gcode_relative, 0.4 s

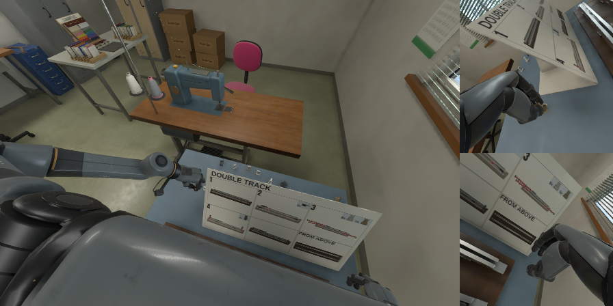R 155 -355 129, 0 0 -100, 100 -9 0, 29, tips 17 24 123, 26 69 125, 6 70 124, -13 40 66. L 344 246 100, 0 2 -100, -45 89 1, 1, tips 16 -36 123, 24 -53 124, 6 -54 124, -13 -40 60. Base. Camera 120 21 744, 56 17 -81, 29 -96 0

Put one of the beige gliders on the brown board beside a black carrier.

T1 G91 G1 X0.0 Y0.0 Z0.0 A0.0 B0.0 C0.0 S29.6
T2 G91 G1 X-18.9 Y47.7 Z17.8 A2.6 B-0.8 C22.6 S0.0
T2 M100 (ring) -0.1 -1.4 -2.6
